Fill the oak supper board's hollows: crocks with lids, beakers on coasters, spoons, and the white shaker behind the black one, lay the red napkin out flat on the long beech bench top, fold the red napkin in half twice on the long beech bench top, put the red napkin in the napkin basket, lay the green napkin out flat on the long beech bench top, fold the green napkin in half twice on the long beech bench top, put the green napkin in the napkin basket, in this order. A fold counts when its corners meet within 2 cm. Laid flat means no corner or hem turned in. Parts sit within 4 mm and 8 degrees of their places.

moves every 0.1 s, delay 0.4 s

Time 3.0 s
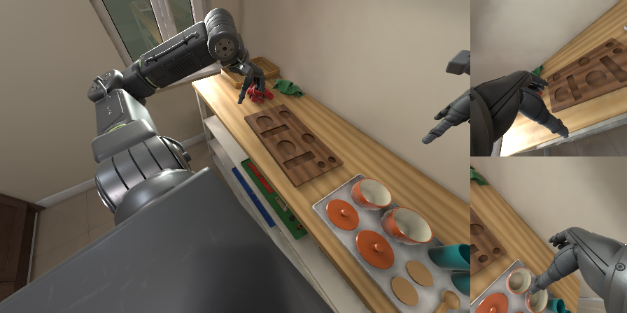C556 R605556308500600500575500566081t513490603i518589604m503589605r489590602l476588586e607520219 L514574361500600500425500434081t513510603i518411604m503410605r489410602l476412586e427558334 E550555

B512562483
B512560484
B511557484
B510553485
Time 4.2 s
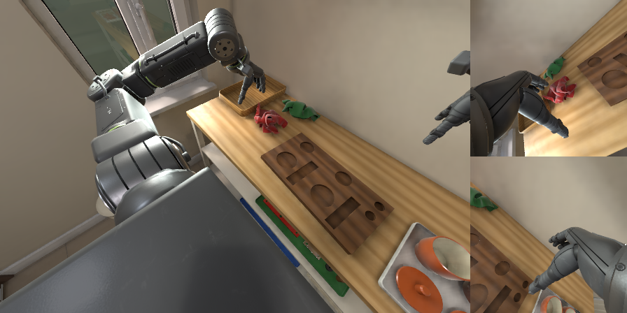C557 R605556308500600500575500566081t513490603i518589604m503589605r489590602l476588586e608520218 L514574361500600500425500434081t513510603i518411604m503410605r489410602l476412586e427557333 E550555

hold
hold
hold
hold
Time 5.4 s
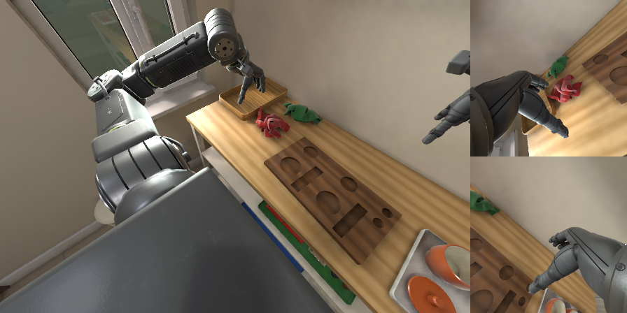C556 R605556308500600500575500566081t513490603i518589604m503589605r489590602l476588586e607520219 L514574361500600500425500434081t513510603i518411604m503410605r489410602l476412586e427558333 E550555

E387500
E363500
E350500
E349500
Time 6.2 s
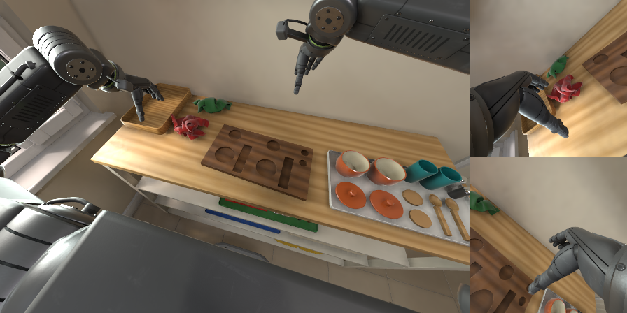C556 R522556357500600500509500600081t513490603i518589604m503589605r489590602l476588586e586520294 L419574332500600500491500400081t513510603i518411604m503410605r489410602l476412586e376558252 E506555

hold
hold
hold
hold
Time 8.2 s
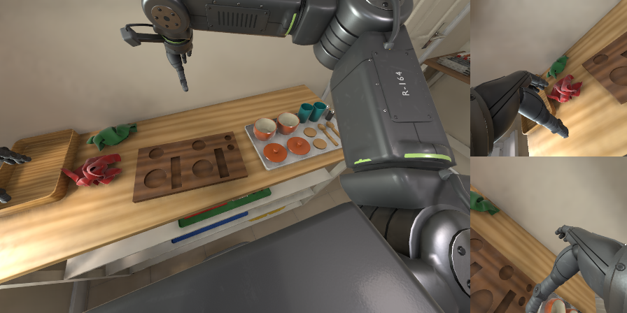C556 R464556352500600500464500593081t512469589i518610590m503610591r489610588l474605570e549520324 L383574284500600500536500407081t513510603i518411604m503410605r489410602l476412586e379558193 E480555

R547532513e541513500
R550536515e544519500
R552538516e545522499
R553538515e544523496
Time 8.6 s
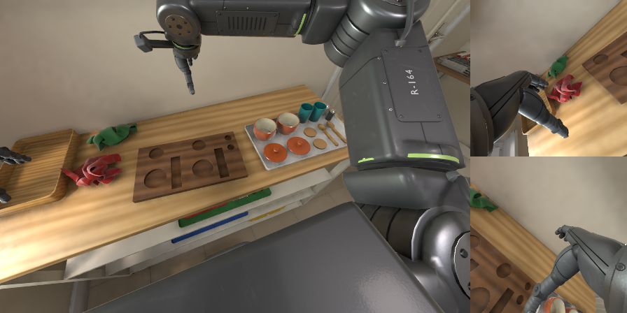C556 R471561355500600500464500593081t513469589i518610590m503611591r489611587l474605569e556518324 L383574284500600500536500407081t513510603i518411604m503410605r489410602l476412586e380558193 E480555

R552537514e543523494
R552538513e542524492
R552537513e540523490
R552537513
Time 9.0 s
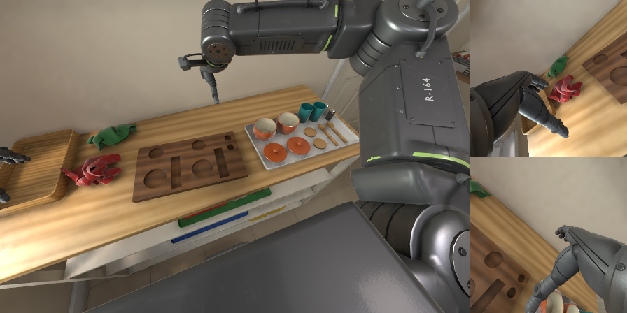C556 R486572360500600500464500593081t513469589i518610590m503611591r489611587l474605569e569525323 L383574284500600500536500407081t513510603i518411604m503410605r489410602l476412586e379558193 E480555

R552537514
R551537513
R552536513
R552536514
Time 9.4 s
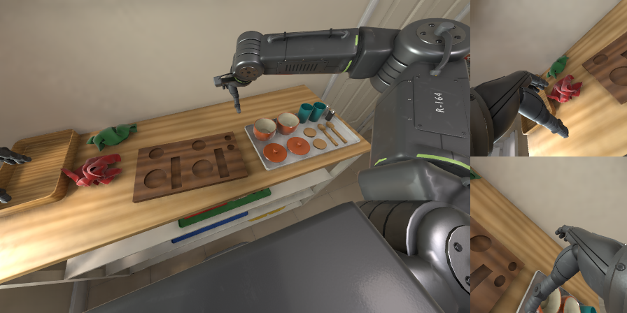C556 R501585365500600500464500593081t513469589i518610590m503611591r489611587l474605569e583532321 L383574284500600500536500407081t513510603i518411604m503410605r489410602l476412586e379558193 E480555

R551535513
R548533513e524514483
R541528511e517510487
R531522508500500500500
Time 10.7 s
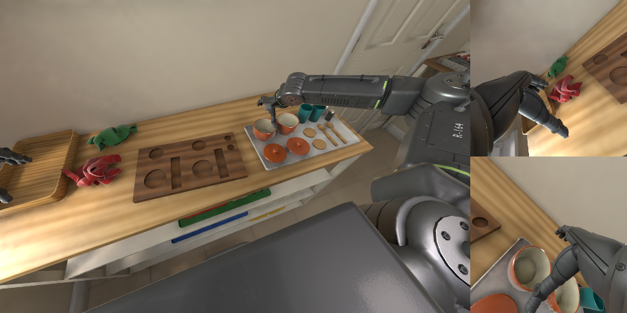C556 R532608374500600500464500593081t513469589i518610590m503611591r489611587l474605569e601544311 L382575284500600500536500407081t513510603i518411604m503410605r489410602l476412586e379558193 E480555

R501504498t500501500r500500501l500500501
R501510498t500502502i500498502m500498502r500498503l501498502
R501520499t500503503m500499501
R501528500t500501502m500498502
R500534500t500502502i500499501m500499501r500497502l500499502
R500535500t500508505i500495503m500496502r500497502l501498502
R500531500t500502501i500497502m500497502
R501524500t500505502i500496502
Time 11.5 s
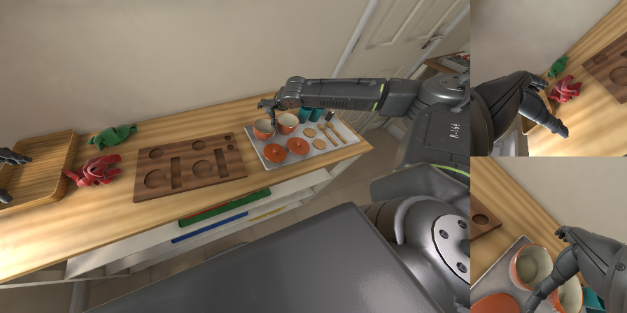C556 R532613374500600500464500593081t513471592i518608591m503609592r489609590l475603572e600546311 L382575284500600500536500407081t513510603i518411604m503410605r489410602l476412586e379558193 E480555

R501515500t500497498i500500501l500501500
Rt500501501i500499501m500499500
R501503499t500502502i500499501m500499500r500495503l501496504
R501501499501500500500t500505503i500497501m500498501r500498502l501497503
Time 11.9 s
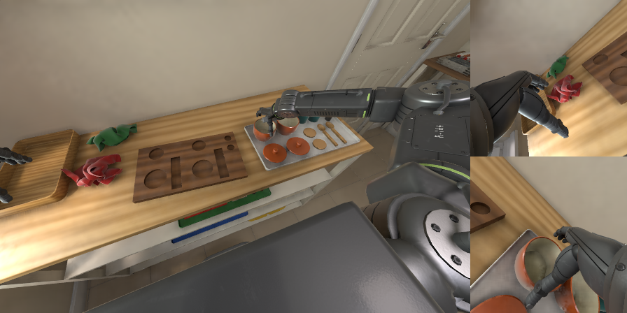C556 R532623375500600499464501593081t513476594i518604594m503606594r489606592l475601574e598550313 L382575284500600500536500407081t513510603i518411604m503410605r489410602l476412586e379558193 E480555

Rt500498499i500501499m500501501r500501499l500501500
Rt500497498m500501500
Rt500496498i500503499
Ri500499501m500497502r500497502l501497503
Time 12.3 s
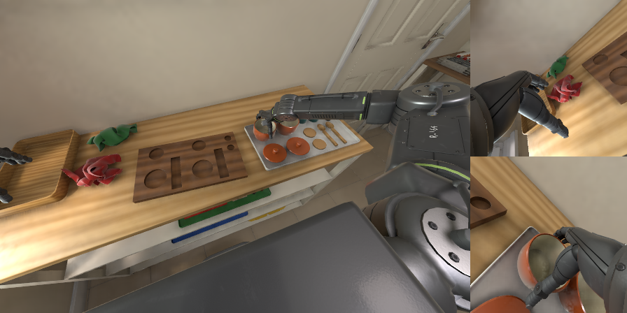C556 R532625375500600500464501593081t513476595i517603595m503605595r490603594l476599576e598550313 L382575284500600500536500407081t513510603i518411604m503410605r489410602l476412586e379558193 E480555

Ri500493505m500491506r500491507l501493506
Ri500488508m500488508r500489508l500489509
Ri500489507m500488507r500488507l500490507
Rt500501500i500492505m500496502r500495502l500497502
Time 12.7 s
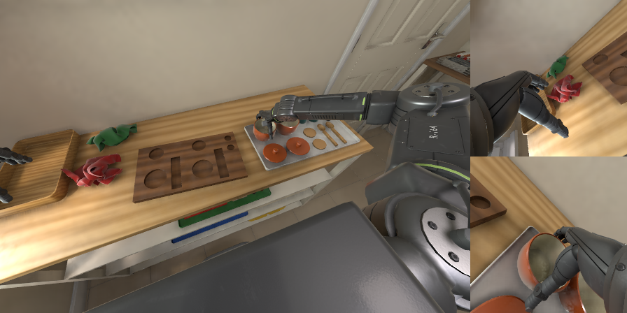C556 R533625375500600500464500593081t513472593i518605594m503605595r489605592l476600576e598551313 L382575284500600500536500407081t513510603i518411604m503410605r489410602l476412586e379558193 E480555

Rt500507504i500499500m500503498r500499500l500503498
Ri500500499m500504497
Rt500507504i500496501m500499500r500500501l499503498
Rt500507504m500498501r500498502l500499501
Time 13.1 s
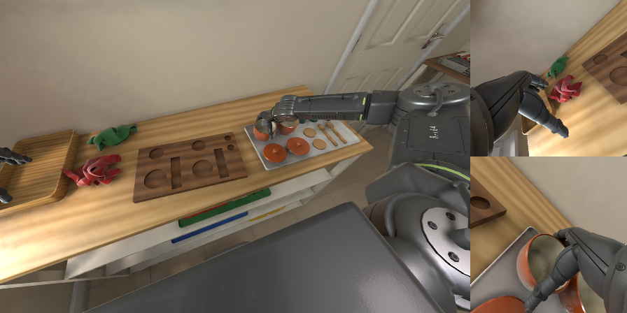C556 R532624375500600500464500593081t513472593i518596601m503592604r490592601l477586587e598550313 L382575284500600500536500407081t513510603i518411604m503410605r489410602l476412586e379558193 E480555

hold
Rt499504502i500495502m500498501r500497501l500499501
Ri500494503r500497500l500499501
Rt500502501i500493503m500497502r500497500l500498501
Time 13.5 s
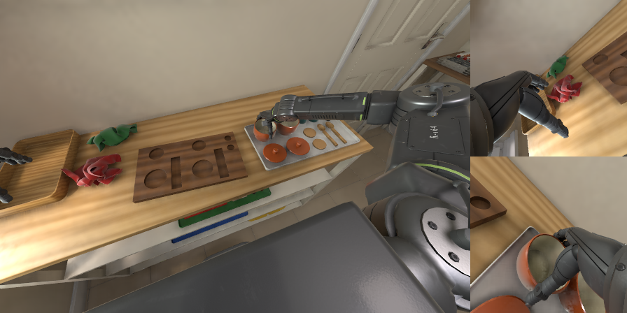C556 R532625375500600500464500593081t513479597i518595601m503594602r489593601l477589585e598550313 L382575284500600500536500407081t513510603i518411604m503410605r489410602l476412586e379558193 E480555

Rt500503502i500491504m500497502r500497500
R500499499t501504502
R500498499t501506502i499490503m500497500
R501495499i499488504m500497500
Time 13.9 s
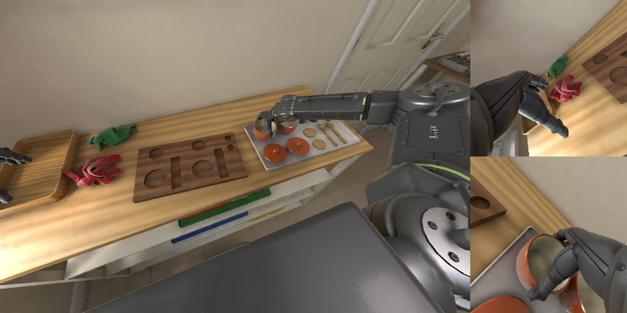C556 R532624375500600500464500593081t512482599i518595601m503591604r490588602l477586586e598550313 L382575284500600500536500407081t513510603i518411604m503410605r489410602l476412586e379558193 E480555

R501491499
R500488499t499506502m500496501e501493500
R500486499t498507503i500489504
R500488498t498510503i500488504m500493502r500497500l500498501
R501490499
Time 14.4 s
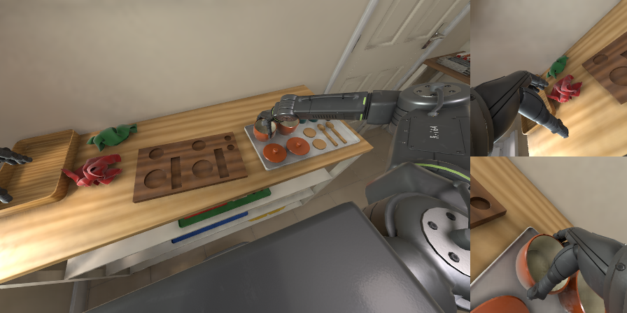C556 R533624375500600500464500593081t514483599i518594602m503590604r489587602l477586587e598550313 L382575284500600500536500407081t513510603i518411604m503410605r489410602l476412586e379558193 E480555

R501493499t499511503i499485505m500491502r500496501
Rt498511503i499483505r501494501
hold
Rt498513503i499482505m501490501r501495501
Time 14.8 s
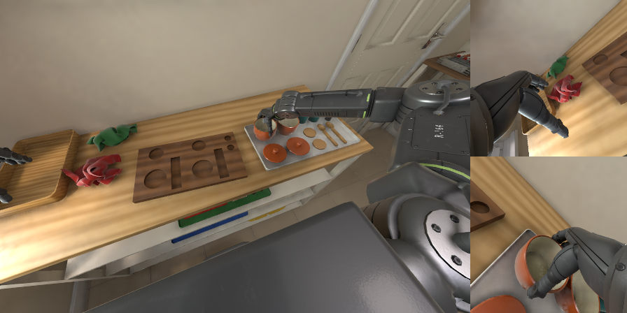C556 R532620375500600500464500593081t514485601i518593602m503591605r489587602l477585587e599548312 L382575284500600500536500407081t513510603i518411604m503410605r489410602l476412586e379559193 E480555

Rt498515503i499482505r501495501
hold
R500498498
R499494497t496513503i499481505m500489501r501494501
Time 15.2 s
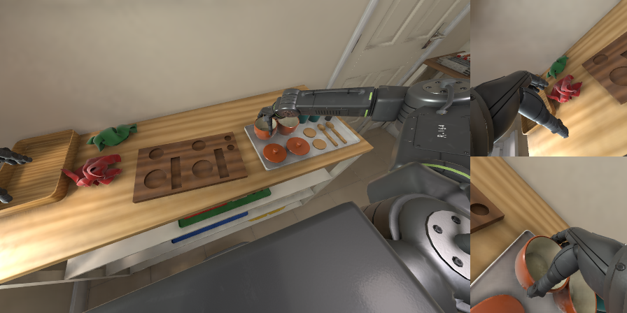C556 R533619375500600500464500593081t514485601i518593603m503590605r489586602l477584587e599548312 L382575284500600500536500407081t513510603i518411604m503410605r489410602l476412586e379559193 E480555

R496490496
R492484493
R486480490
R476481485500499500500
R466485480500497501500
R458491476e482496514
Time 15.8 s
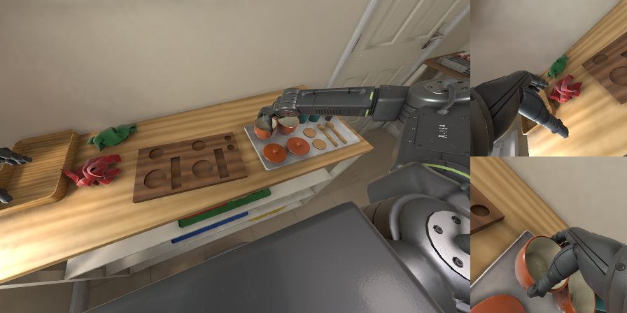C556 R532618374500600500464500593081t513485601i518593603m503590606r489586602l477584587e599547312 L382575284500600500536500407081t513510603i518411604m503410605r489410602l476412586e379559193 E480555

R454496474500496501500e479497516
R452498473500496501500e475497518
R451497474501496502500e471498519
R451497473501496502500i499483504r501493502e468499519
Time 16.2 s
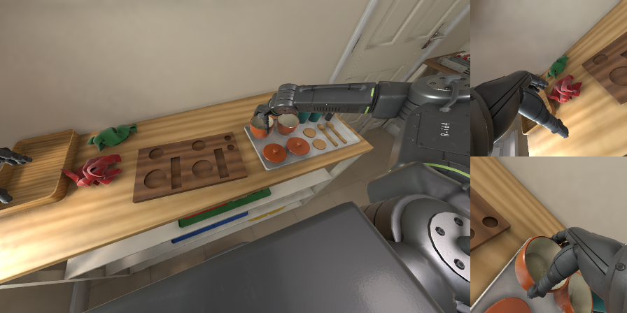C556 R524613370500600500462500593081t513484601i518592603m503590606r489586602l477584587e597546314 L382575284500600500536500407081t513510603i518411604m503410605r489410602l476412586e379558193 E480555

R451497473501496502500e468500518
R451498473500496502500e465501518
R451498472500496502500r501494501e463502517
R451499472500496502500e460502516
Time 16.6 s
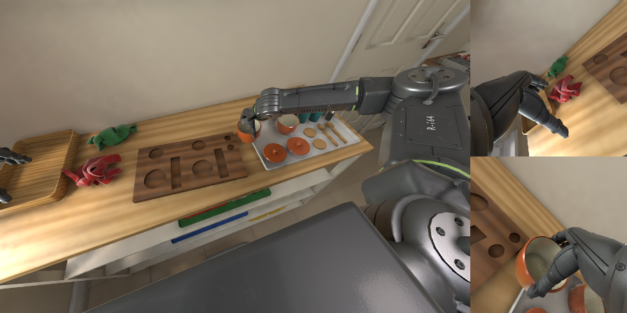C556 R510612361499600501459499591081t513484601i518592603m503590606r489586602l477584587e589545319 L383575284500600500536500407081t513510603i518411604m503410605r489410602l476412586e379558193 E480555

R451500472501496502500e458503516
R451499472501496501500
R451497472501496502500
R451499473500496502500
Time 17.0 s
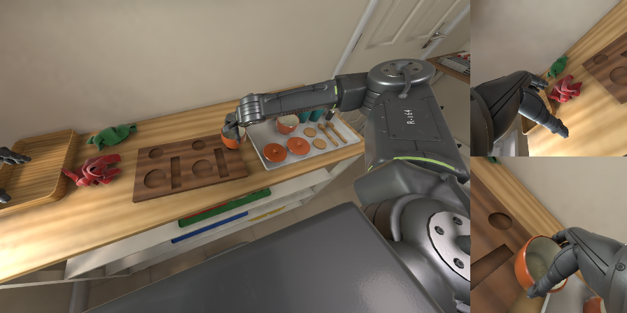C556 R494611353497600501455498589081t513484601i517592603m503590606r489586603l477584587e577545325 L383574284500600500536500407081t513510603i518411604m503410605r489410602l476412586e379558193 E480555

R452499473500496502500e453504507
R452499473500496502500e452504506
R452499473501496502500e451504503
R451499473501496502500e450505501
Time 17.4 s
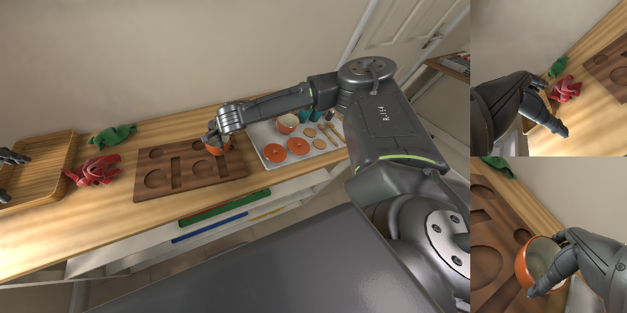C556 R479612344495600502451496587081t513484601i517592603m503590606r489586603l477584587e564547328 L383575284500600500536500407081t513510603i518411604m503410605r489410602l476412586e379559193 E480555

R451500473501496502500e449506498
R451499473500496502500e449506495
R451498473500496502500e451506493
R452498473501496502500e452506491
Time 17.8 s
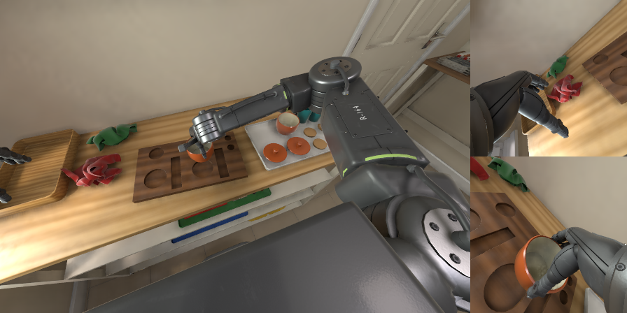C556 R463612336494600502448495585081t513484601i517592603m503590606r489586603l477584587e549548330 L383574284500600500536500407081t513510603i518411604m503410605r489410602l476412586e379558193 E480555

R453498472501496502500e452506488
R454499473501496502500e453506486
R456500474
R462504476
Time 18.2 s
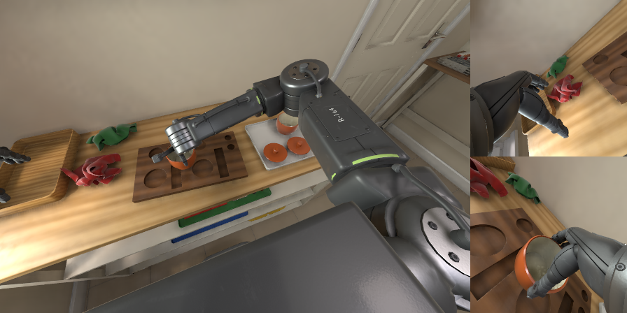C556 R448612328492600502445494583081t513484601i517592603m503590606r489586603l477584587e534549328 L383574284500600500536500407081t513510603i518411604m503410605r489410602l476412586e380558193 E480555

R469506479e468516485
R478507483500499501500e477519488
R485507488e485519491
R492504492
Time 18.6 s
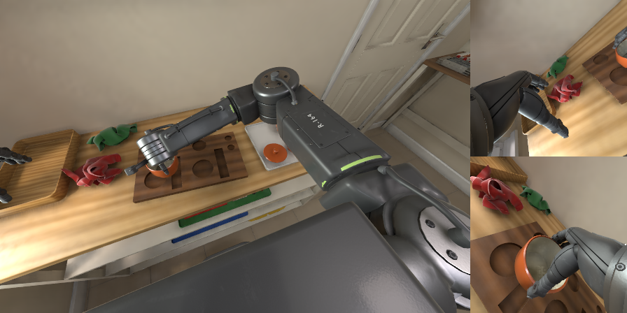C556 R433613319491600502442493581081t513484601i517592603m503590606r489586603l477584587e520552323 L383575284500600500536500407081t513510603i518411604m503410605r489410602l476412586e380558193 E480555

hold
hold
R501499499
Rt498514503m500488501
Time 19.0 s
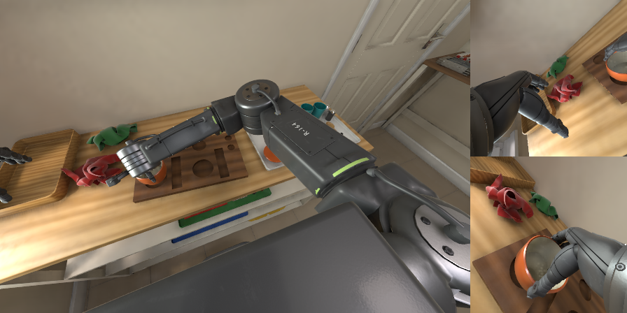C556 R426615314491600502441493580081t513484601i517592603m503590606r489586603l477584587e514557320 L383574284500600500536500407081t513510603i518411604m503410605r489410602l476412586e380558193 E480555

hold
hold
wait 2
R503498500
hold
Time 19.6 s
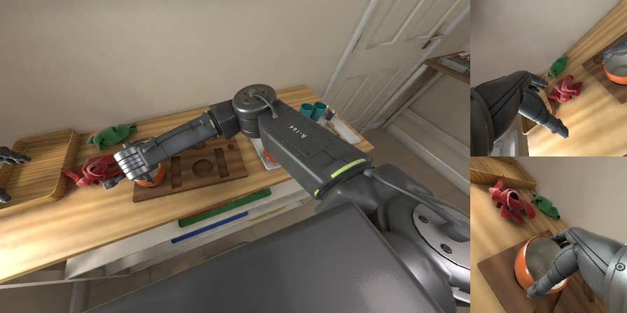C556 R425615314490600502441493580081t514485601i517592603m503590606r489586603l477584587e514557320 L383574284500600500536500407081t513510603i518411604m503410605r489410602l476412586e380558193 E480555

hold
hold
R501499499
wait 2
R502500499501500499500
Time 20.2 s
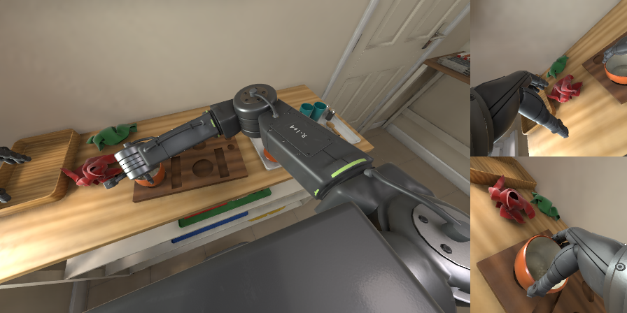C556 R425615314490600502441493580081t514485601i517592603m503590606r489586603l477584587e514557320 L383574284500600500536500407081t513510603i518411604m503410605r489410602l476412586e380558193 E480555

R502502499502500499500e498506498
R501503499502500498500e497510497
R501504500502500498500e497513496
R501505500502500498500t496514503e497514496
R501506500e498514496
R501506499502500499500e499514496
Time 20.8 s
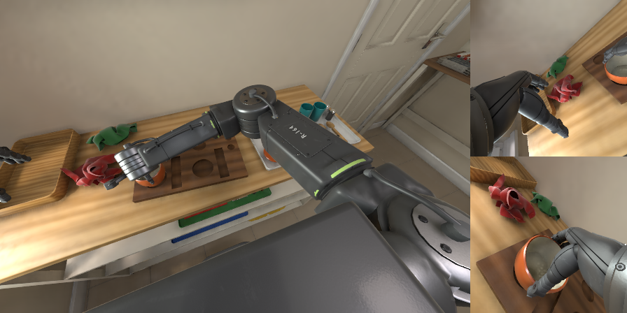C556 R425616314492600503441492580081t514485601i517592603m503590606r489586603l477584587e514558319 L383574284500600500536500407081t513510603i518411604m503410605r489410602l476412586e380558193 E480555

R502505499e500514497
R502505499e501513497
R502506499e500510498
R502506499e500508498
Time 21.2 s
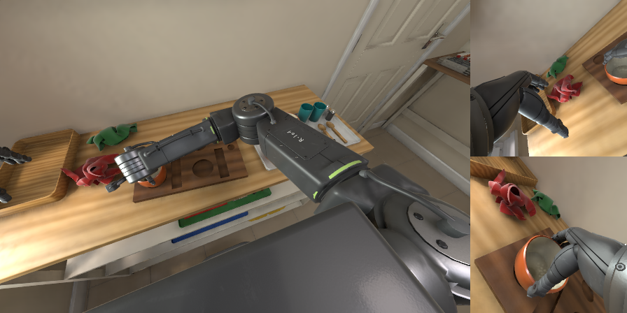C556 R425618314493600505441492580081t513485601i517592603m503590606r489586603l477584587e514563318 L383574284500600500536500407081t513510603i518411604m503410605r489410602l476412586e380558193 E480555

R502506499e501510498
R502505499e501512497
R502505500e501514496
R502505499
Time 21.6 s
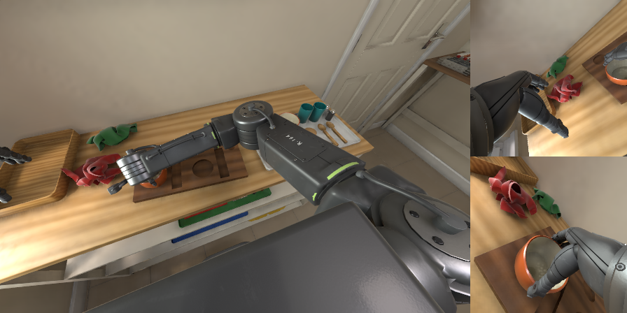C556 R425620314494600506441492580081t513485601i517592603m503590606r489586603l477584587e514566318 L383574284500600500536500407081t513510603i518411604m503410605r489410602l476412586e380558193 E480555

R501498499e499500499
Re498497500
hold
hold
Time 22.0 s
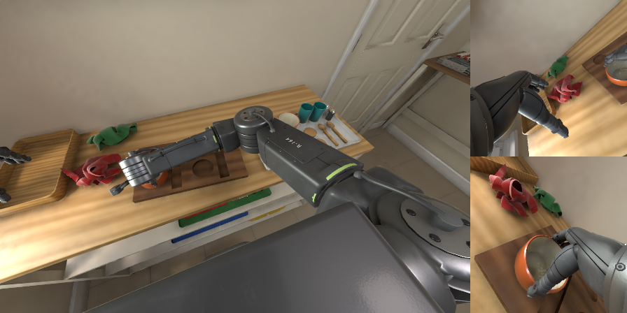C556 R425622314494600506441492580081t513485601i517592603m503590606r489586603l477584587e514570317 L383574284500600500536500407081t513510603i518411604m503410605r489410602l476412586e380558193 E480555

hold
hold
R502499500t498512503i500485504m500489501r501495501
R502500500t499506501i500494502m500495501r501498501
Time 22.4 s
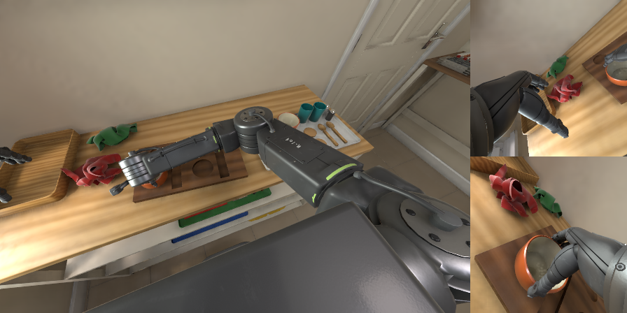C556 R425621314494600506441492580081t513485601i517592603m503590606r489586603l477584587e514569317 L383574284500600500536500407081t513510603i518411604m503410605r489410602l476412586e380558193 E480555

R501500500t500500499i500501500m500501500r500501500
Rt500499499i500501499m500501499r500501500l500501499
Rt499498499i500501499m500502499r500502500l500502499
Rt498498499i500502498m500502498r500502499l500503498
Rt500497499i500503498m500504498r500504498l500505497
Rt504494497i500505496m500507495r500510494l500508495
Rt500495497i500507494r500509495l500508495
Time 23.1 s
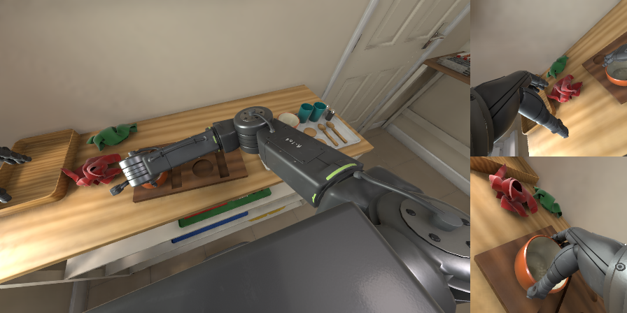C556 R425621314494600506441491580081t513483599i518595602m503592605r489588603l477585587e514569317 L383574284500600500536500407081t513510603i518411604m503410605r489410602l476412586e380558193 E480555

Rt497498498i501508493r500507496l500506496
Rt498502501i500503496
Ri500499501
Ri500497503r501501500
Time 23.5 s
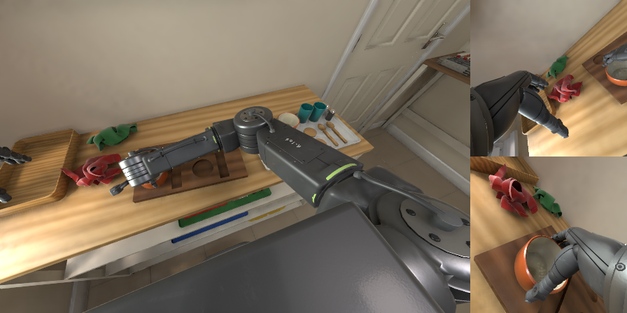C556 R425621314494600506441491580081t515477597i517599600m503598600r489597598l477594582e514569317 L383574284500600500536500407081t513510603i518411604m503410605r489410602l476412586e380558193 E480555

hold
Ri500499500m500502499r500501499l499503498
Rt498494495i500506495m500507495r500507495l498507493
R502500499t500490492i500511491m500510492r500509492l498509490
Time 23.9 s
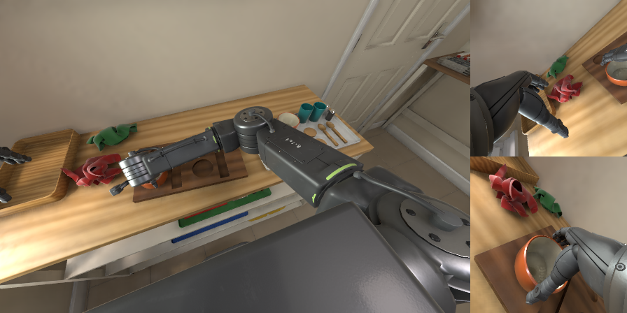C556 R425622314494600506441492580081t513479598i518601598m503599599r489600596l477595580e514569317 L383574284500600500536500407081t513510603i518411604m503410605r489410602l476412586e380558193 E480555

Rm500509493l498507492
Ri500505496r500505496
Rt500499498
hold
